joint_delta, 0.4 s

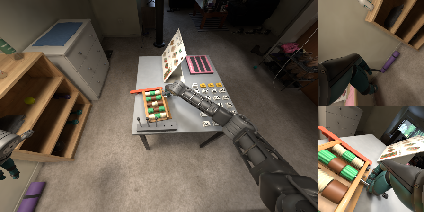R joints 48 35 -52 75 31 -62 44, 688 -270 37, 0 0 -100, 99 -16 0, 4, tips 15 37 124, 24 55 125, 7 56 125, -10 42 56. L joints 105 73 -116 103 57 -110 89, 427 545 185, -47 16 -87, -28 -96 -2, 21, tips 15 -21 124, 15 -72 125, 7 -44 74, -10 -41 66. Torso joints 374. Base. Head -20 57. Camera 225 -24 695, 51 -19 -84, -35 -94 0

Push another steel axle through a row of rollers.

R502488497498492494508496t501510496i499495498m500496498r500500500 L500500500500500500500499t500500500i500500500m500500500r500500500 E500500
